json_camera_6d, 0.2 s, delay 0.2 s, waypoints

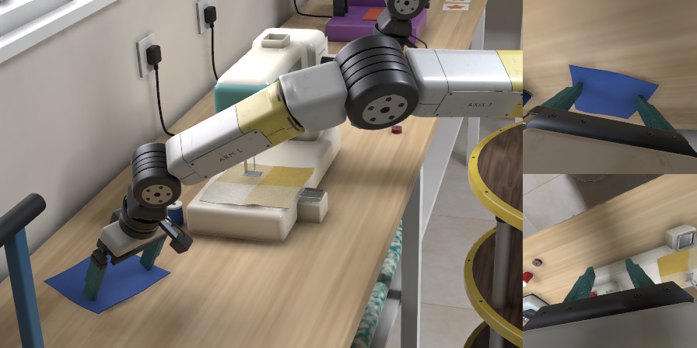R 210 -120 1763, -21 82 54, -45 40 -80, 64. L -240 173 1474, -32 66 69, -68 35 -65, 110. Camera 1586, -6 -90 -42
{"right": {"position": [0.210, -0.120, 1.763], "rotation": [0.867, 0.411, -0.281, -0.450, 0.404, -0.797], "gripper": 0.064}, "left": {"position": [-0.240, 0.173, 1.474], "rotation": [0.660, 0.672, -0.336, -0.680, 0.346, -0.646], "gripper": 0.110}}

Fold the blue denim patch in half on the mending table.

{"right": {"position": [0.209, -0.120, 1.762], "rotation": [0.867, 0.411, -0.281, -0.449, 0.404, -0.797], "gripper": 0.064}, "left": {"position": [-0.236, 0.178, 1.473], "rotation": [0.659, 0.670, -0.342, -0.684, 0.345, -0.643], "gripper": 0.090}}
